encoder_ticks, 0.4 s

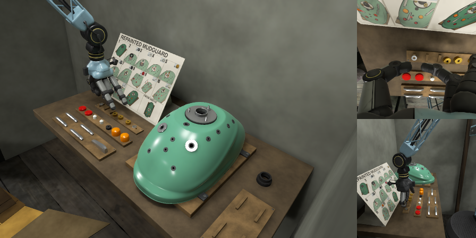R joints -56 81 -36 83 67 39 78, 663 375 59, 0 -1 -100, 2 -100 1, 20, tips 0 -23 158, 30 125 156, 0 20 160, -30 125 157. Torso joints 762. Base. Camera 148 -490 626, 64 52 -57, 66 -74 7
1411,2971,1640,2997,2805,2492,2932,20,0,-23,158,30,125,156,0,20,160,-30,125,157,762,0,0,2048

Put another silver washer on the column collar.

1413,2986,1649,2983,2811,2481,2941,20,0,-22,158,30,125,156,0,20,160,-30,125,157,762,0,0,2048
